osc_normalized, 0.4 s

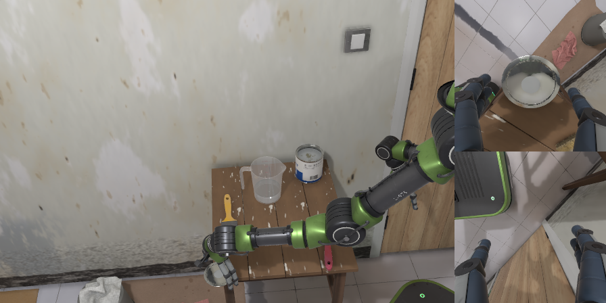R 363 -220 630, 0 0 -100, 100 0 0, 126, tips 0 -75 146, 12 74 147, -12 74 147. L 614 533 739, 0 0 -100, 99 -11 0, 125, tips 0 71 145, 12 -70 146, -12 -70 146. Camera -145 1138 2058, 56 -52 -64, -73 -68 -9

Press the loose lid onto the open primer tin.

[0.000, 0.000, 0.000, 0.000, 0.000, 0.000, -1.00, 0.000, 0.000, 0.000, 0.000, 0.000, 0.000, 0.000, 0.000, 0.000, -0.002, 0.003, -0.034, 0.000, 0.000, 0.000, -0.97, 0.000, 0.000, 0.000, 0.000, 0.000, 0.000, 0.000, 0.000, 0.000]
